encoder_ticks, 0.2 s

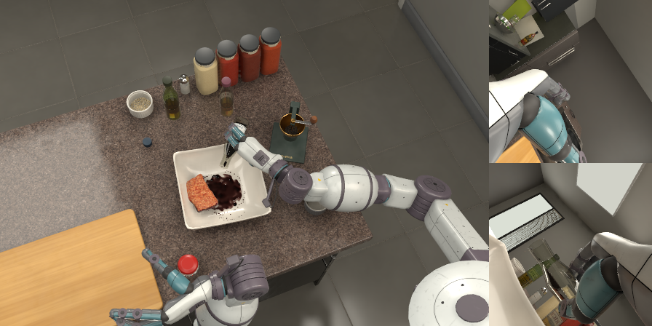R joints 87 14 -67 99 -17 -54 47, 859 206 163, 84 8 -54, 43 50 75, 41, tips 21 25 153, 29 88 154, 5 85 154. L joints 62 35 14 143 -51 -108 97, 447 603 467, 69 73 4, 73 -69 0, 119, tips 21 13 152, 30 -130 154, 6 -130 154. Torso joints 430. Camera 123 493 1618, 40 -17 -90, -36 -93 2
3040,2203,1286,3173,1851,1428,2577,41,21,25,153,29,88,154,5,85,154,2759,2450,2211,3675,1473,823,3154,119,21,13,152,30,-130,154,6,-130,154,430

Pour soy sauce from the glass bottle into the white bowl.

3041,2201,1285,3175,1847,1421,2574,26,23,61,142,29,66,148,6,73,150,2759,2450,2211,3675,1473,822,3153,119,21,13,152,30,-130,154,6,-130,154,431
